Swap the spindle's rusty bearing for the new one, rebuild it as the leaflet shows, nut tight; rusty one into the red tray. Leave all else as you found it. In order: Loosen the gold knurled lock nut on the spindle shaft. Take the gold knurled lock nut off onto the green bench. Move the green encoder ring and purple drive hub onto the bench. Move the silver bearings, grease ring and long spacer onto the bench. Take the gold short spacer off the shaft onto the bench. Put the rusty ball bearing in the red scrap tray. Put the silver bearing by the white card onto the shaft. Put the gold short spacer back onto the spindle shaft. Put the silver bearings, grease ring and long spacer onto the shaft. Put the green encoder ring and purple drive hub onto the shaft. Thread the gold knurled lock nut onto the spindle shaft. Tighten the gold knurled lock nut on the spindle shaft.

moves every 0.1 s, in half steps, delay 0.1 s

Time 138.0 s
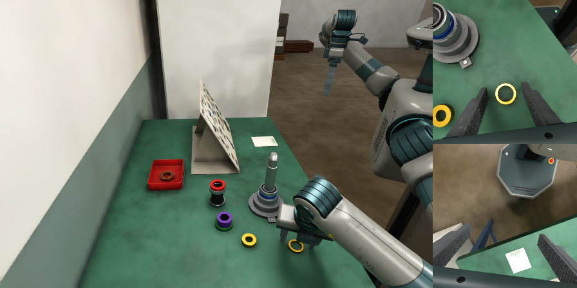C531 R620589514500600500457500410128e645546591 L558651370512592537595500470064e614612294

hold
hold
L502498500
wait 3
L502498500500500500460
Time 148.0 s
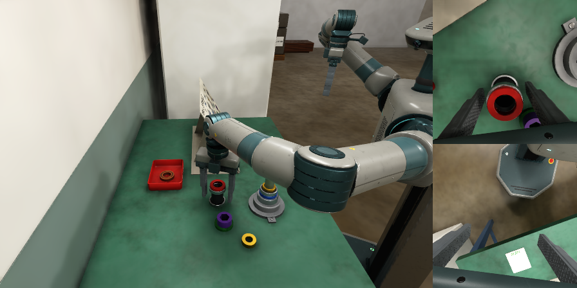C531 R620589514500600500457500410128e645545591 L503650412500600500595500469078e548570341

L502522500
hold
L502502500
hold
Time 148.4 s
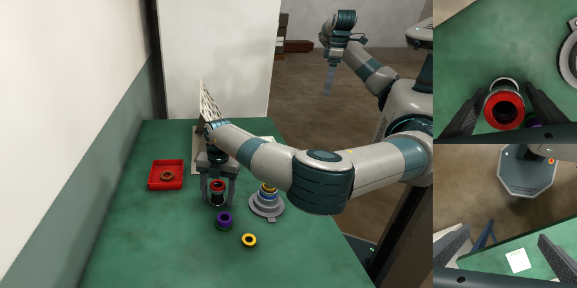C531 R620589514500600500457500410128e645545591 L503654412500600500595500469078e548572340

hold
L502498500498500500460
L502498500498500500460
L502498500500500500460
L502498500500500500490
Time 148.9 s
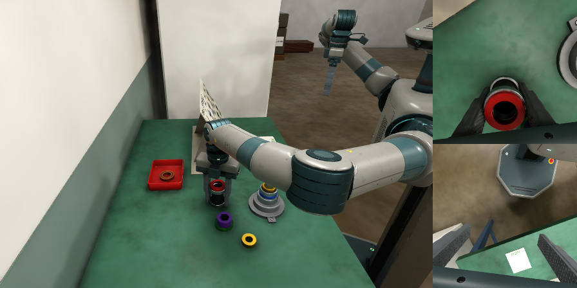C531 R620589514500600500457500410128e645545591 L503654412500600500595500469054e548572341

L504482502500500500490
L504456502500500500490
L504428502
L502412500
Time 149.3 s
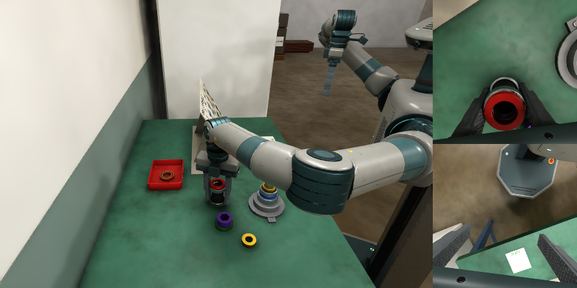C531 R619589514500600500457500410128e645545591 L503651412500600500595500469054e548572341

L502420498
L502448498
L502474500
hold
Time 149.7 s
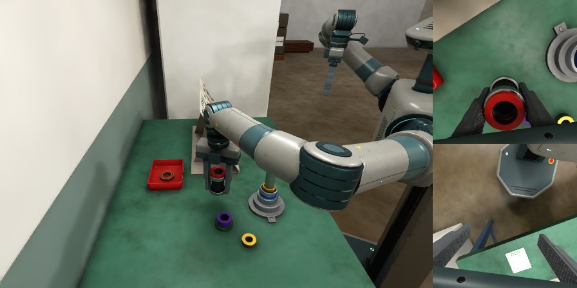C531 R620589514500600500457500410128e645545591 L503641412500600500595500469054e549568340

hold
hold
L502464502e499482508
L504434502e503468508
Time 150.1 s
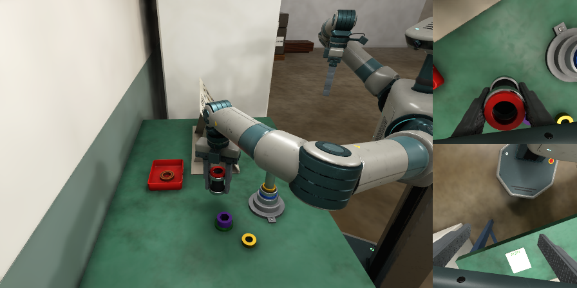C531 R620589514500600500457500410128e645545591 L503640412500600500595500469054e549568340

L508394501
L520372500
L534360499
L550360498
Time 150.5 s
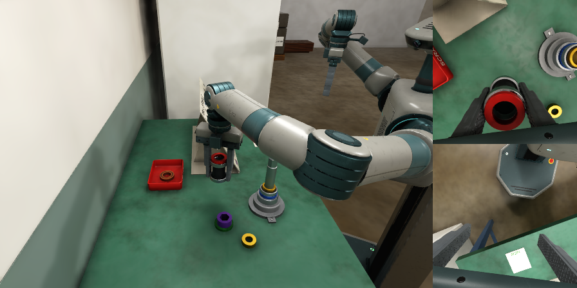C531 R620589514500600500457500410128e645545591 L504625412500600500595500469054e551562340

L568368497e525448492
L587380495e529450486
L607400494e534460476
L625420491e536472471
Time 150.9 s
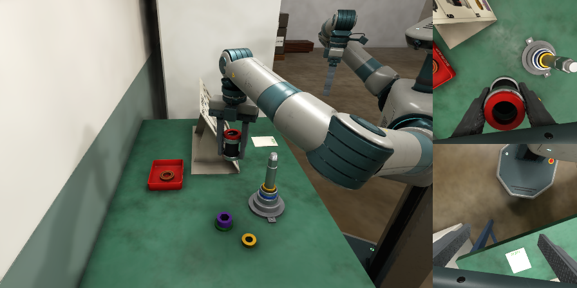C531 R620589514500600500457500410128e645545591 L514604411499600500595501469054e555554338

L637444488e537484465
L637466488e535490465
L617496491
L587518495
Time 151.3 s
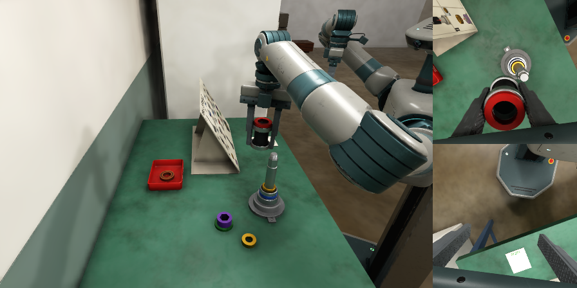C531 R620589514500600500457500410128e645545591 L535596409499600500595501469054e561551332

L552522498
L526514500
hold
hold
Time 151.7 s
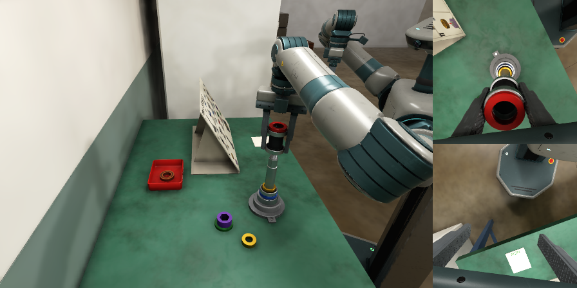C531 R620589514500600500457500410128e645545591 L543599409500600500595500469054e563552329

hold
L504502500
L504512500
L504528500
L504544500
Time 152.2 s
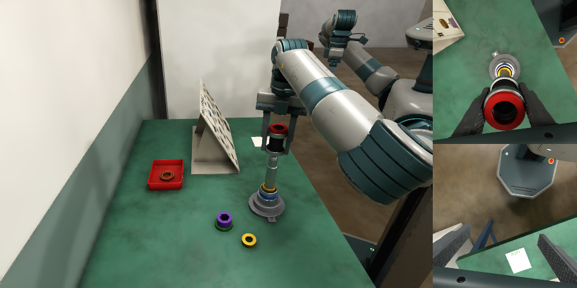C531 R620589514500600500457500410128e645545591 L544601408500600500595500469054e563553328

L504564502
L502580504
L502596504
L502604502e490540493
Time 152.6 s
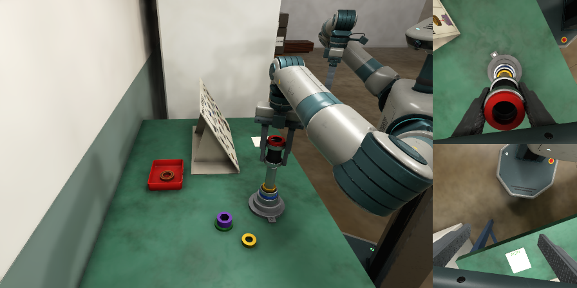C531 R620589514500600500457500410128e645545591 L544612409500600500595500469054e562557327

L502600502e492534495
L502584500
L504562502
L502544500
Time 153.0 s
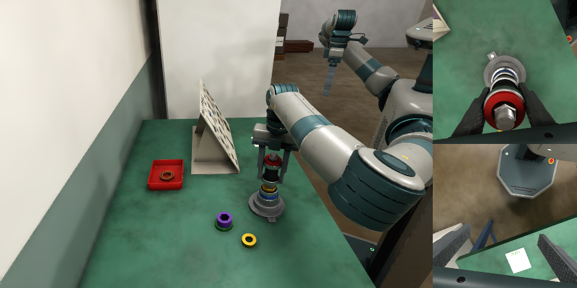C531 R620589514500600500457500410128e645545591 L544628409500600500595500469054e561563326

L502524500
hold
hold
hold
hold
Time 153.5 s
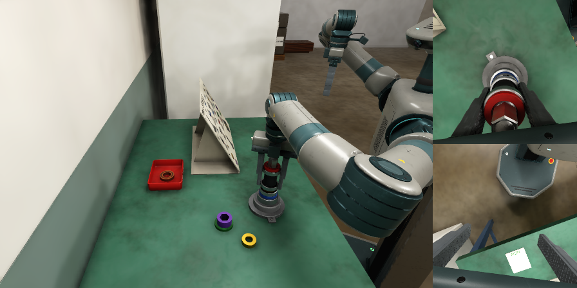C531 R620589514500600500457500410128e645545591 L544633409500600500595500469054e561566325

L504502500498500500523
hold
L504500500
hold
L502484500
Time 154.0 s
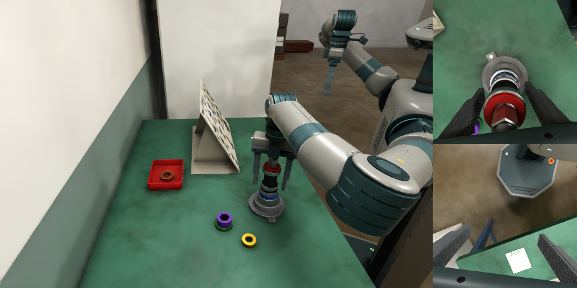C531 R620589514500600500457500410128e645545591 L544633409500600500595500469077e560566326

L502462500
L502438500
L504416500
L506404500
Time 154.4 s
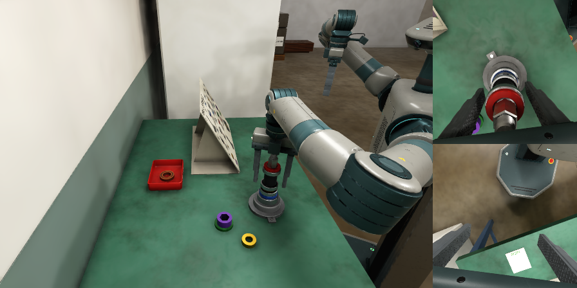C531 R620589514500600500457500410128e645545591 L544629409500600500595500469077e561565326

L504396500e507456511
L504394500e507452513
L502392502
L486402493
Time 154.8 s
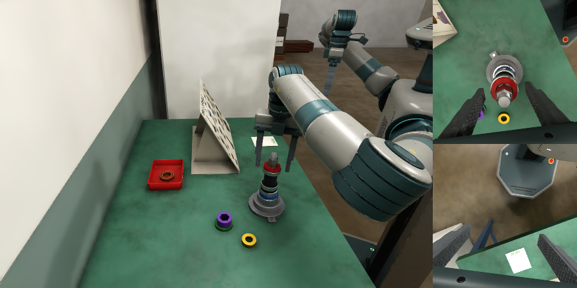C531 R620589514500600500457500410128e645545591 L544613408500600500595500469077e562558327

L456422475
L421454452
L395490436
L385524429
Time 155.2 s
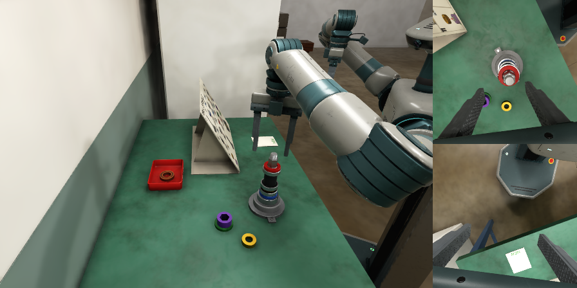C531 R620589514500600500457500410128e645545591 L538599406500600500595500469077e563554328

L387550431e497538486
L400570438e497540486
L418586448e497538488
L435598459e497542488
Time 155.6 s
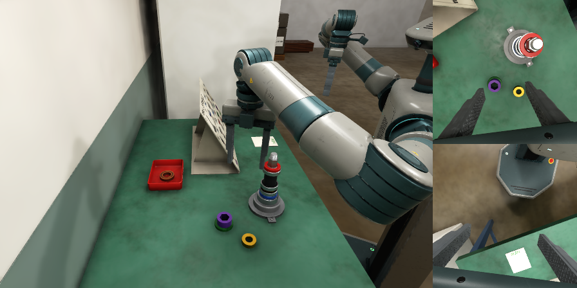C531 R620589514500600500457500410128e645545591 L520605395501600500595499469077e563560325

L450608468e497540490
L463614479
L479618488
L490612497
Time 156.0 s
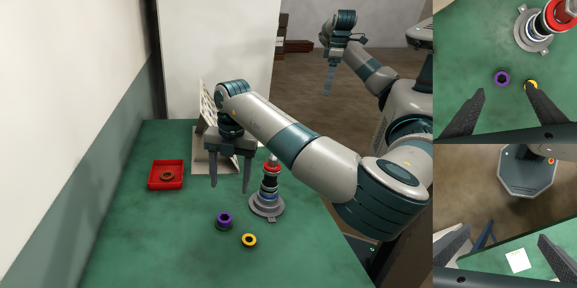C531 R620589514500600500457500410128e645545591 L510622389501600500595499469077e562567323

L496602502
L498576502
L500544502
hold
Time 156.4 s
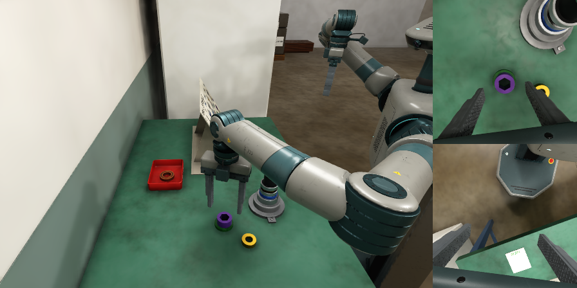C531 R620589514500600500457500410128e645545591 L508639389500600499595499469077e561573323

hold
hold
L504524500
L506548498
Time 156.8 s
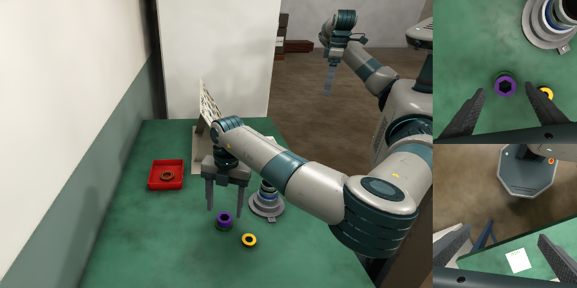C531 R620589514500600500457500410128e645545591 L508642389500600499595500469077e561574322

L506560496e498512500
L502552498
L502540500
L502532502
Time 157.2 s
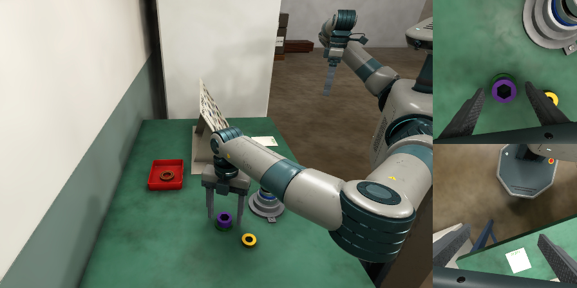C531 R620589514500600500457500410128e645545591 L508650388500600499595500469077e561576322

L502520502
hold
hold
hold
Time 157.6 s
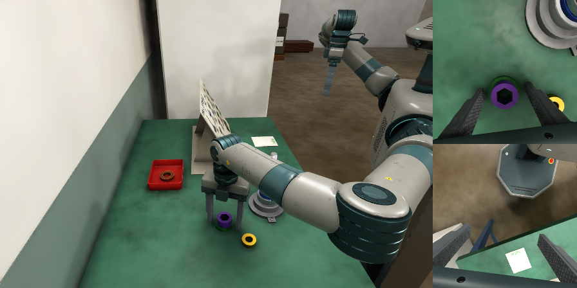C531 R620589514500600500457500410128e645545591 L508654388500600499595500469077e561577322

L504498500500500502460
L504498500500500502460
L502498500500500500460
L502498500500500500490
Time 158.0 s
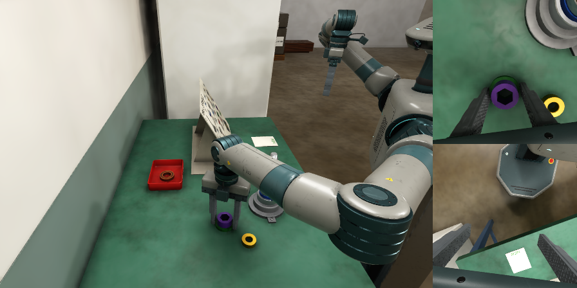C531 R620589514500600500457500410128e645545591 L508655388499600499595500469057e561577322

L502494502500500500490
L502470502500500500490
L502444502
L502422500
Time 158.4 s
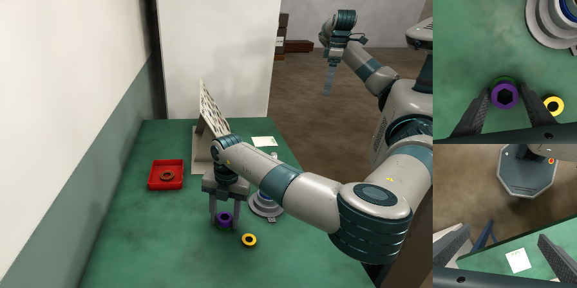C531 R620589514500600500457500410128e645545591 L508653388500600500595500469057e561577322

L502420500
L502442500
hold
L502488500
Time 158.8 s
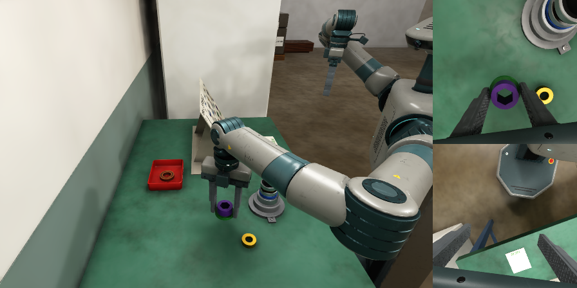C531 R620589514500600500457500410128e645545591 L508642388500600500595500469057e562574322

hold
hold
hold
L504466500
L504434500e502474504
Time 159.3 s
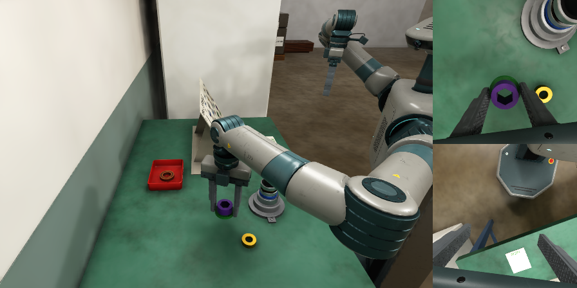C531 R620589514500600500457500410128e645545591 L508641388500600499595500469057e562574322

L508396505
L513372511
L525362518
L540362523
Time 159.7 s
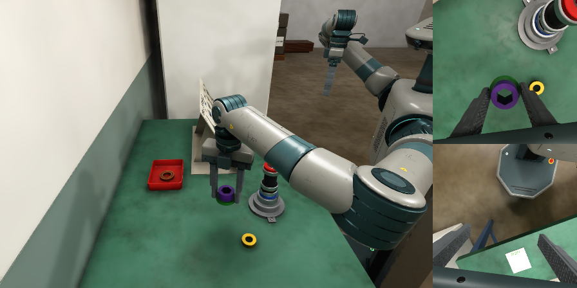C531 R620589514500600500457500410128e645545591 L508628389500600500595500469057e562569323

L560372535500500500500e503446516
L579384544
L596402555
L611422565
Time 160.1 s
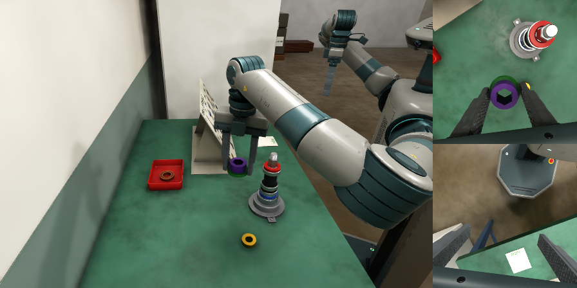C531 R620589514500600500457500410128e645545591 L518605394499600500595501469057e563561325

L619446569
L619468569
L602496558e499470518
L577518544
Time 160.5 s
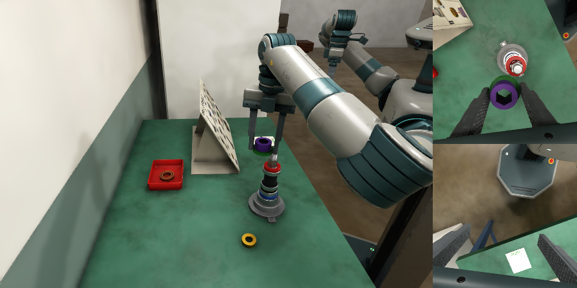C531 R620589514500600500457500410128e645545591 L536596405498600499595501469057e563554328

L546522526
L523516512
hold
hold
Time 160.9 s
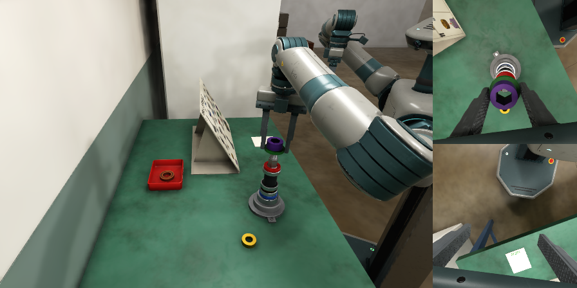C531 R620589514500600500457500410128e645545591 L544599409499600500595500469057e563552329

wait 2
L506504500
L508510499
L508516499
L506520498
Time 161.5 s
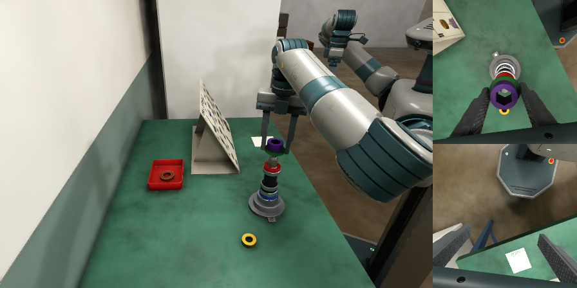C531 R620589514500600500457500410128e645545591 L544600409500600500595500469057e563553329

L502520500
L502522500
L502522500
L504524500
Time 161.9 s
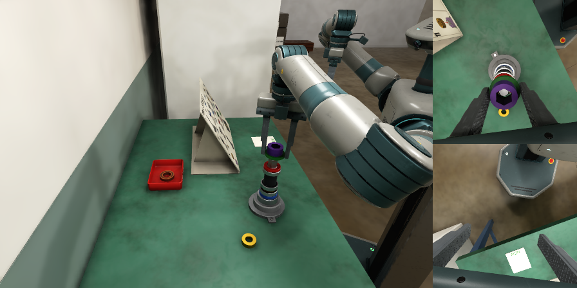C531 R620589514500600500457500410128e645545591 L544604409500600500595500469057e563555328

L504526500
L504530502
L506538500
L506534500
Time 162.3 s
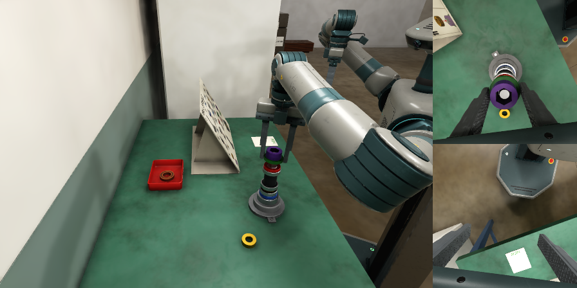C531 R620589514500600500457500410128e645545591 L544608409499600500595501469057e562556327

L506520500
hold
L506502500
hold
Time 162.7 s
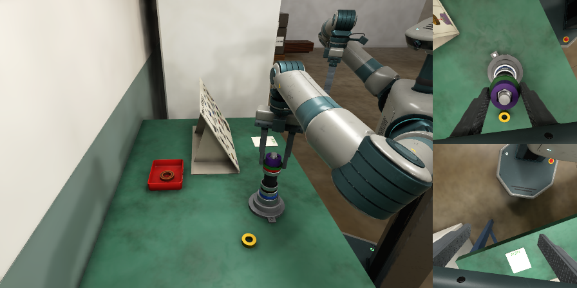C531 R620589514500600500457500410128e645545591 L544613409499600500595501469057e562559327

hold
L506500500500500498514
L506500502500500498505
hold
hold
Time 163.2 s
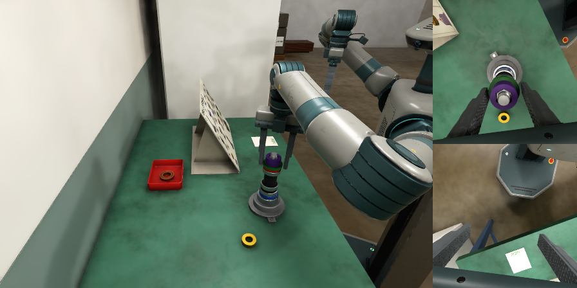C531 R620589514500600500457500410128e645545591 L544613409500600500595500469062e562559327

L502488502
L502472500
L502450500
L504430500e505466510
L497426486
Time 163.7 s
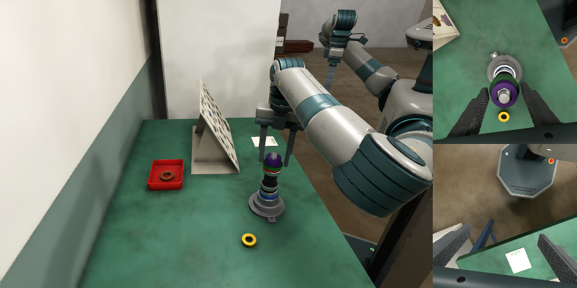C531 R620589514500600500457500410128e645545591 L544610409500600500595500469062e562558327

L481432456500502502500
L464456425
L449484400498502500500
L444516387498502500500
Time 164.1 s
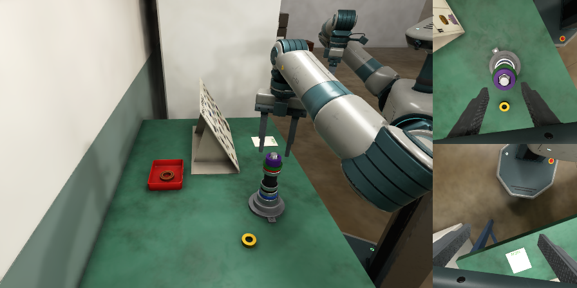C531 R620589514500600500457500410128e645545591 L541599404499600500595501469062e565556325

L444544385498504500500
L450562396
L457576410
L465584427498502502500
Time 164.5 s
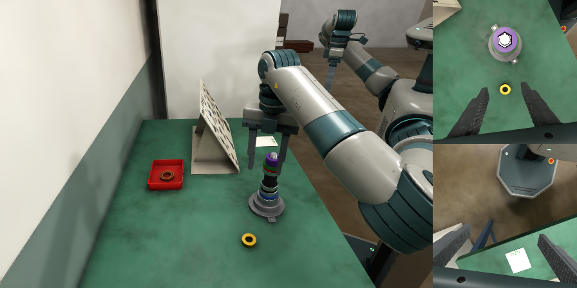C531 R620589514500600500457500410128e645545591 L533602388500600501594500467062e570567316

L474594444498504502500
L483600459
L490604473
L495606482500502502500
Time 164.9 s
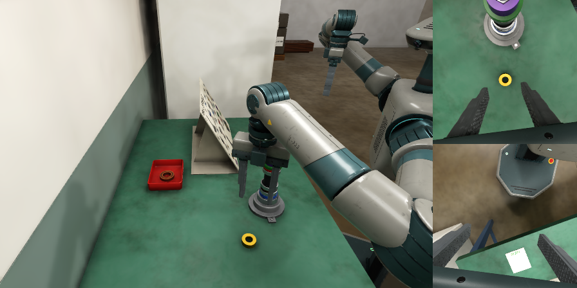C531 R620589514500600500457500410128e645545591 L527619376500600500594500465062e575577310

L499610490500502500500
L500606494
L502594498500502500500
L502568498500502502500
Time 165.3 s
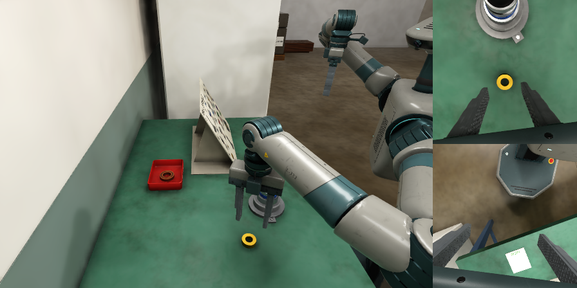C531 R620589514500600500457500410128e645545591 L526637373500600500593500464062e578583307

L504538500
hold
hold
hold
